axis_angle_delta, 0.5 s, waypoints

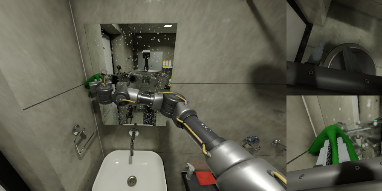R 787 -17 1536, 98 13 11, 13 -99 1, 16. L 247 196 719, 50 -18 -85, -34 -94 0, 44. Base. Head -24 22. Camera 132 -35 1673, 85 -38 -37, -41 -91 0

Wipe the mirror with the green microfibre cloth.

right position: 0.5 -0.7 13.2; rotation: 0.15 -0.99 -0.08 9.7; gripper: 0.9
left position: 0.1 -0.1 0.0; rotation: 0.60 0.80 -0.03 0.1
